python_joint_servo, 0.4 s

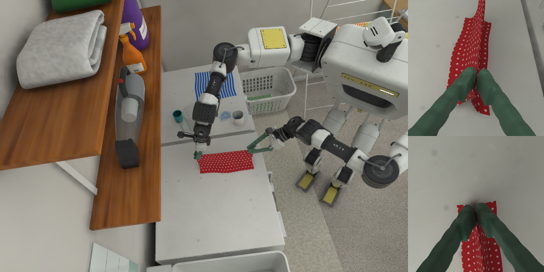R joints 130 44 -111 73 -76 -3 -14, 689 -501 108, 17 -19 -97, -73 -68 0, 2. L joints 101 -12 -93 90 -36 -55 -71, 512 -308 110, 55 -61 -57, -74 -67 0, 2. Torso joints 434. Camera 1079 74 1238, -36 -45 -82, -63 76 -14
right.servo_j([2.275, 0.764, -1.943, 1.270, -1.326, -0.044, -0.245])
right.gripper.move(0.002)
left.servo_j([1.755, -0.209, -1.630, 1.569, -0.625, -0.954, -1.239])
left.gripper.move(0.002)
torso.move(0.434)

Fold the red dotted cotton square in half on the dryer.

right.servo_j([2.432, 0.783, -2.070, 1.400, -1.335, 0.031, -0.155])
right.gripper.move(0.000)
left.servo_j([1.741, -0.224, -1.489, 1.656, -0.876, -1.036, -1.117])
left.gripper.move(0.000)
